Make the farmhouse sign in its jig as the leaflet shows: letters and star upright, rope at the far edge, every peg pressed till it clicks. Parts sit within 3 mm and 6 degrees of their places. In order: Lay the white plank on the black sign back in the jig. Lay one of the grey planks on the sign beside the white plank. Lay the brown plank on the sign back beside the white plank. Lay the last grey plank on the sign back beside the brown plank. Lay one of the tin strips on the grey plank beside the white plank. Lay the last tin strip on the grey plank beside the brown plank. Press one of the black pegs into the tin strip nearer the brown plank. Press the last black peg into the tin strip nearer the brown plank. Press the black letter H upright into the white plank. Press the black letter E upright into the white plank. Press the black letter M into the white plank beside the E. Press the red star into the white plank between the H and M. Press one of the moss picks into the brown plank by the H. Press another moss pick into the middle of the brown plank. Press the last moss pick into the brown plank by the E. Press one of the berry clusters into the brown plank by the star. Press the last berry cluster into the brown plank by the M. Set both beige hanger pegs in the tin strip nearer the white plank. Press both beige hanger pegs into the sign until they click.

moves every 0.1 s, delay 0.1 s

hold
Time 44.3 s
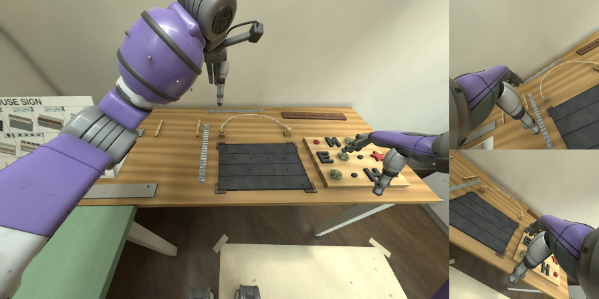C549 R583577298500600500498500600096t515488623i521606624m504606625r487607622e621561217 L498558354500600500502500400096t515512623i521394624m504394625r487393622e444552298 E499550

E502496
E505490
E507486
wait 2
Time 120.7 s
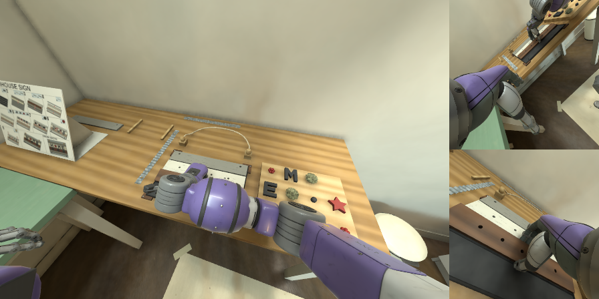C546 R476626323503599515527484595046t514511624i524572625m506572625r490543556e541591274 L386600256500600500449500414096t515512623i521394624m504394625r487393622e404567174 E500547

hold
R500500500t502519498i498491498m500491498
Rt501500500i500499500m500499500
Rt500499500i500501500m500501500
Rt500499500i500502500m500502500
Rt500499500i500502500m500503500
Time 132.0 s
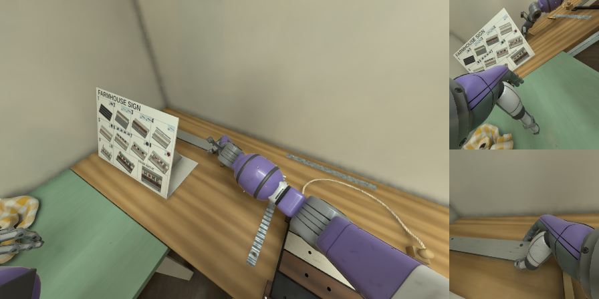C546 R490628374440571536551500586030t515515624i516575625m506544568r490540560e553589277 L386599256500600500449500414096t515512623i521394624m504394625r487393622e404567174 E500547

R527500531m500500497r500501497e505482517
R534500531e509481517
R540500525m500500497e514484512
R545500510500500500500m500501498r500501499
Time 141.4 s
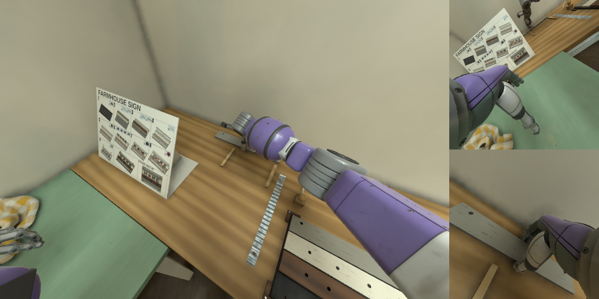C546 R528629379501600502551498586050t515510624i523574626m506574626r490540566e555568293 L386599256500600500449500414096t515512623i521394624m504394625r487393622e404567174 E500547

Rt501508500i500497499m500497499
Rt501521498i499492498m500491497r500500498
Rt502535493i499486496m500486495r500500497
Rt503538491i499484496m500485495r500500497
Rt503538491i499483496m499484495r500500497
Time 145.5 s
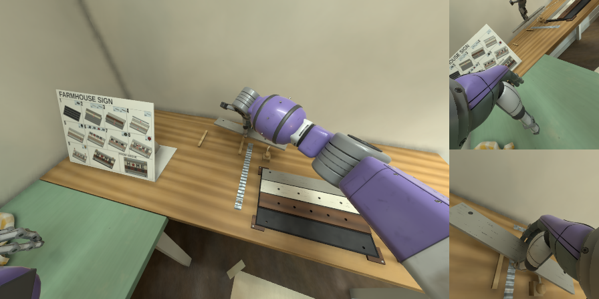C546 R528608377501600502548498588046t515512624i524573625m506573625r490543556e564561295 L386600256500600500449500414096t515512623i521394624m504394625r487393622e404567174 E500547

R508501475499476501500
R512501472499472500500
R513501471498470500500
R513501471498470501500e545496477
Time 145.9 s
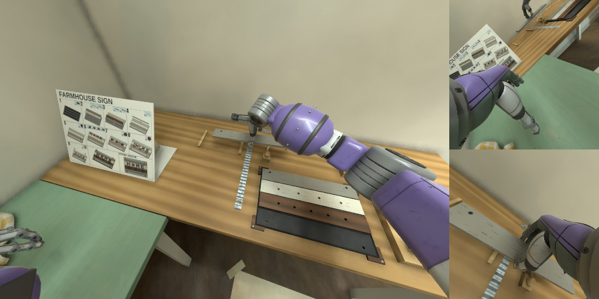C546 R532609366501600501511499599046t515512624i524573625m506573625r490543556e582563287 L386599256500600500449500414096t515512623i521394624m504394625r487393622e404567174 E500547

R514500470498469501500e542492477
R514500470498469500500e538491477
R514501470498469500500
R513501470498469500500
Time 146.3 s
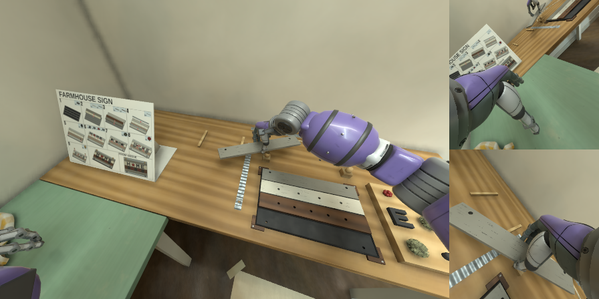C546 R538609353501600499467501594046t515512624i524573625m506573625r490543556e598560277 L386599256500600500449500414096t515512623i521394624m504394625r487393622e404567174 E500547

R513500470498469500500
R513501471499470500500
R514501471499469500500
R514501471498470499500
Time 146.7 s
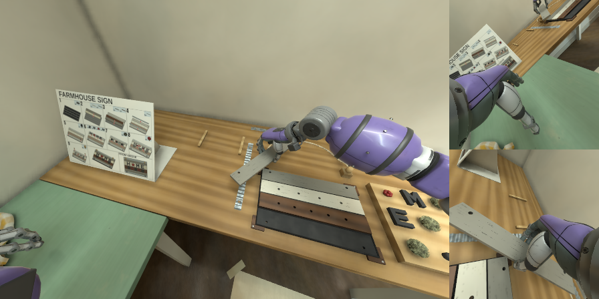C546 R543609341503600498429503571046t515512624i524573625m506573625r490543556e608556269 L386599256500600500449500414096t515512623i521394624m504394625r487393622e404567174 E500547

R513500470498469499500
R513500470499469499500
R513501470499469499500
R513501470499469499500
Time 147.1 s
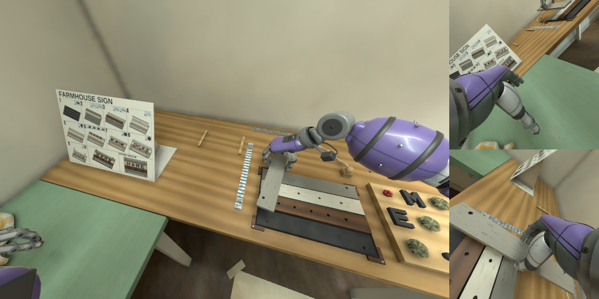C546 R549609328505600499406505533046t515512624i524573625m506573625r490543556e612554263 L386599256500600500449500414096t515512623i521394624m504394625r487393622e404567174 E500547

R513501471499469499500
R513501471499469499500e505494495
R513501470499470499500
R513500469499469499500
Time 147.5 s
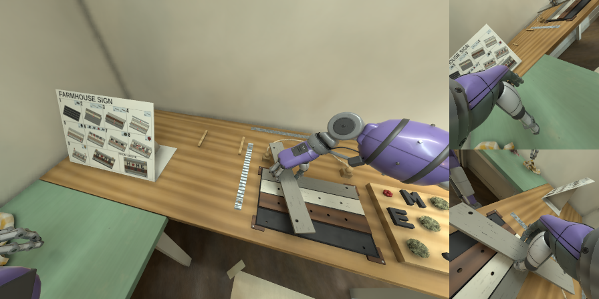C546 R554610316507600501401507489046t515512624i524573625m506573625r490543556e615552260 L386599256500600500449500414096t515512623i521394624m504394625r487393622e404567174 E500547

R514501469500469498500
R514501470500469498500
R513501470500469499500
R513501470500469499500
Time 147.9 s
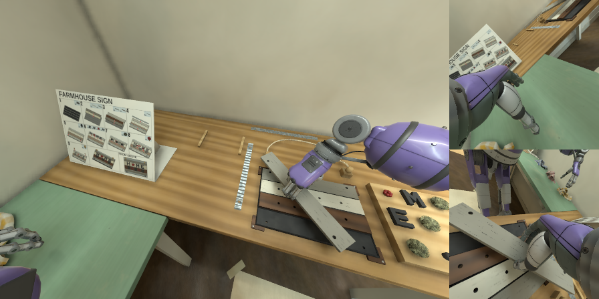C546 R560610303507600506416509446046t515512624i524573625m506573625r490543556e617551258 L386599256500600500449500414096t515512623i521394624m504394625r487393622e404567174 E500547

R513501470500469499500
R514501470500470498500
R514501470500470498500
R512500472500472499500e505493492
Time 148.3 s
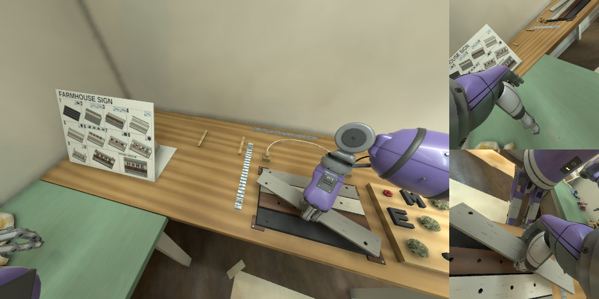C546 R566610290506599510448511416046t515512624i524573625m506573625r490543556e619550254 L386599256500600500449500414096t515512623i521394624m504394625r487393622e404567174 E500547

R511500475500475499500
R509500481500480500500
R506501489500488500500
hold
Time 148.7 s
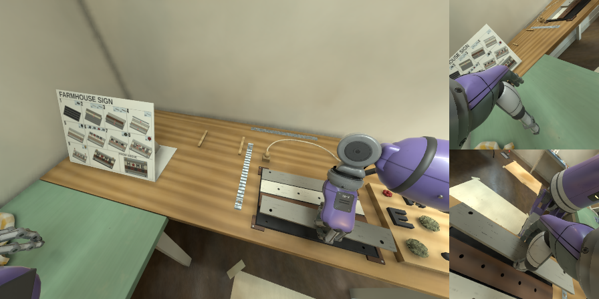C546 R569611282503599512474512404046t515512624i524573625m506573625r490543556e620548251 L386600256500600500449500414096t515512623i521394624m504394625r487393622e404567174 E500547

hold
hold
hold
R500509499500500499500
R499519498501500499500m499484495
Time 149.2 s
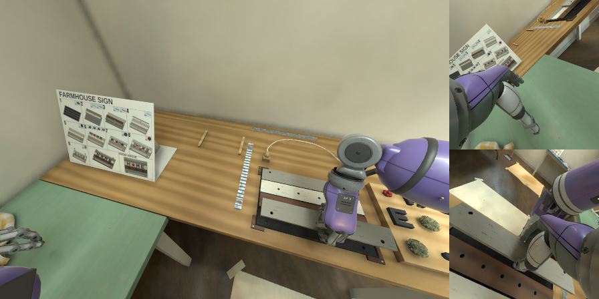C546 R569612282503599511475512404046t515512624i524573625m506573625r490543556e620549251 L386600256500600500449500414096t515512623i521394624m504394625r487393622e404567174 E500547

R499524498501500499500
R500523498
R500519499
R500514499
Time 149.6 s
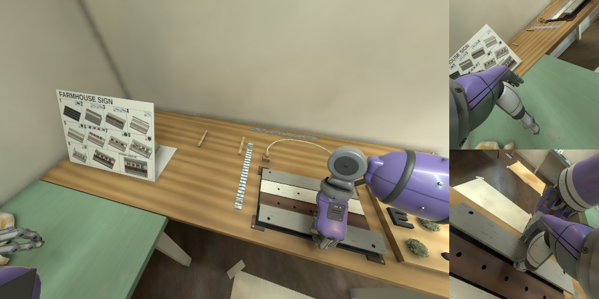C546 R569622282504599512475513404046t515512624i524573625m506573625r490543556e619552251 L386600256500600500449500414096t515512623i521394624m504394625r487393622e404567174 E500547

R500511500501500499500
R500509500
R499505500
hold
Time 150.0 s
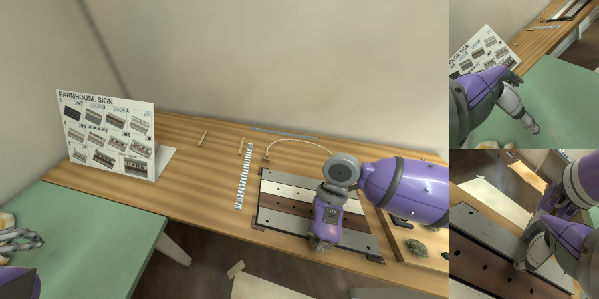C546 R569626282505599513475514404046t515512624i524573625m506573625r490543556e618554252 L386600256500600500449500414096t515512623i521394624m504394625r487393622e404567174 E500547

R500501500
hold
Rt502528494i499487497m500488496
Rt501510499i500496499m500496499
Rt500499500i500501500m500501500
Rt500499500i500501500m500501500
Rt500499500i500502500m500502500
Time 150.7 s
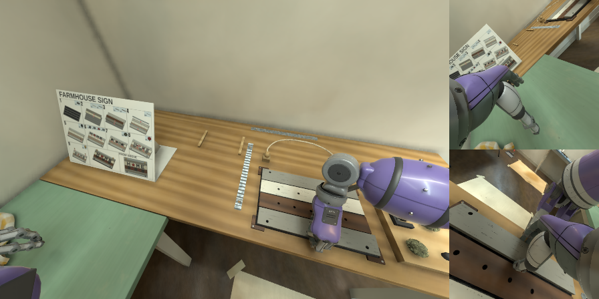C546 R569626281505599513475514404050t515509624i524574625m506574625r490543556e618554252 L386600256500600500449500414096t515512623i521394624m504394625r487393622e404567174 E500547

Rt500499500i500502500m500502500
Rt500496500i500507500m500507500r500499501
Ri500510500m500510500r500499505
Rt500499500i500508500r500497506
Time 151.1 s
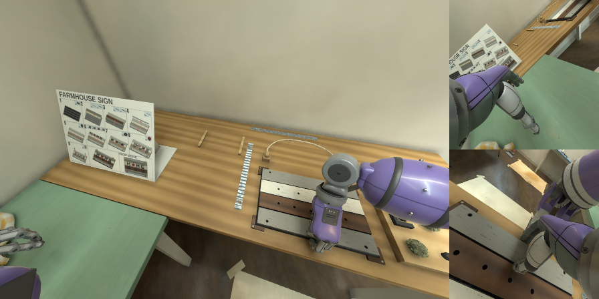C546 R569626281505599513475514404060t515506624i524581625m506581625r490542558e618554252 L386600256500600500449500414096t515512623i521394624m504394625r487393622e404567174 E500547

Rt500501500r500498506
R500499500t500502500r500499505
R500494500
R500487500r500500502
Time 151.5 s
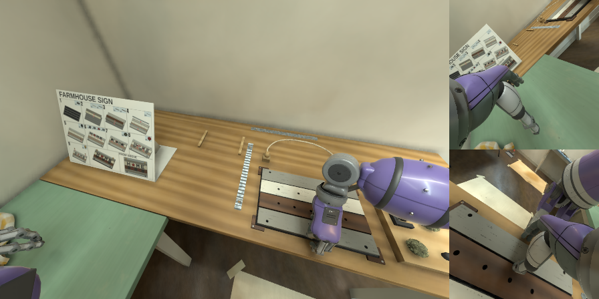C546 R569625281505599513475514404063t515508624i524585625m506585625r490540565e619554252 L386600256500600500449500414096t515512623i521394624m504394625r487393622e404567174 E500547

R500482500
R500479500
R500473500
R500471500
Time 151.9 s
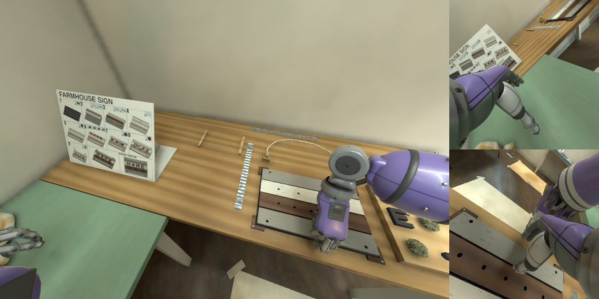C546 R569616282505599513475514404063t515508624i524585625m506585625r490540566e620550251 L386600256500600500449500414096t515512623i521394624m504394625r487393622e404567174 E500547

R500481500
hold
R500500500
hold
hold
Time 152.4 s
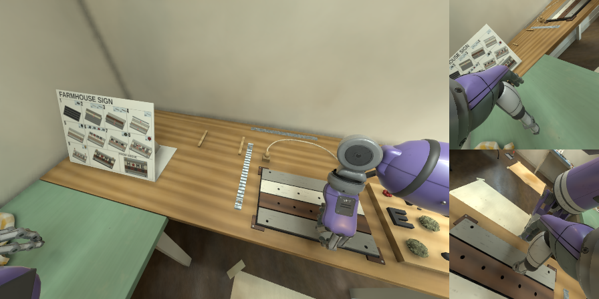C546 R569611282505599513475514404063t515508624i524585625m506585625r490540566e620549251 L386600256500600500449500414096t515512623i521394624m504394625r487393622e404567174 E500547

Rt500498501i499503501m500495499
Rt500492501i497510501m499479490
Rt500485500i494516500m499465472
Rt500484498i494515497m500467457
Rt500489498i494510498m502481466
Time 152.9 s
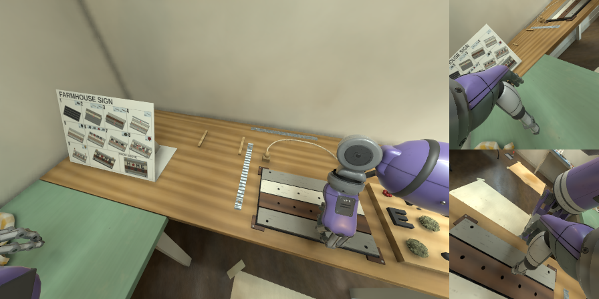C546 R569611282505599513475514404066t515496625i519599626m504555605r490540566e620549251 L386600256500600500449500414096t515512623i521394624m504394625r487393622e404567174 E500547

Rm501494483
Rm500498493
Rt500499500m500500495
hold
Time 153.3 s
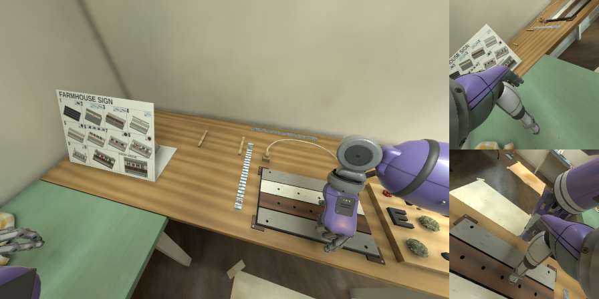C546 R569611282505599513475514404071t515488623i515606623m506543577r490540566e620549251 L386600256500600500449500414096t515512623i521394624m504394625r487393622e404567174 E500547

R496500505499504501500t500505501i500487502
R488500515499511501500t500511502i500482498
R479500525499519501500t500514501i500483494e490506520
R473500532498525501500t500511500i500487486
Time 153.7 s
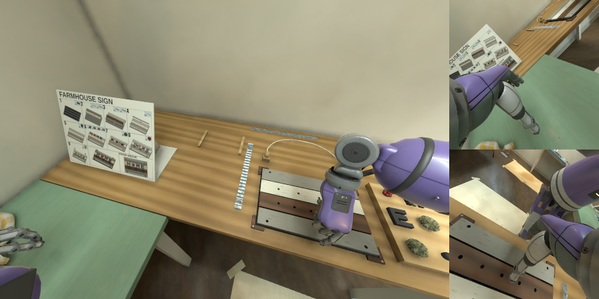C546 R566611286506599511465513407057t515495624i515589623m506544575r490540566e618551255 L386600256500600500449500414096t515512623i521394624m504394625r487393622e404567174 E500547

R471500535498528501500i501489486
R470500536499529502500t500502498i501490490
R469500537499529502500t500500497i501497496
R469499537499529502500t500505493i500498499
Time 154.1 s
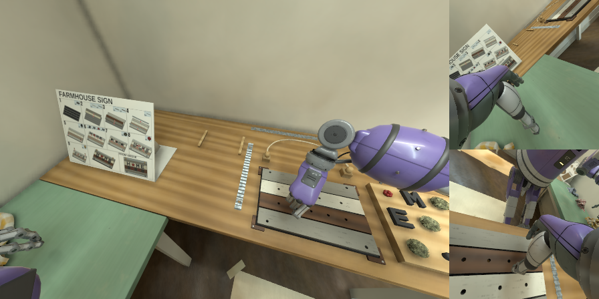C546 R553611300507600505430509429040t515504624i516575608m506544575r490540566e611555265 L386599256500600500449500414096t515512623i521394624m504394625r487393622e404567174 E500547

R469499536499530503500t501511485i500499500
R469500537500530503500t501512484
R470500537501530503500t501509489e486504514
R470500537501530502500t499501503i500495499m500500499
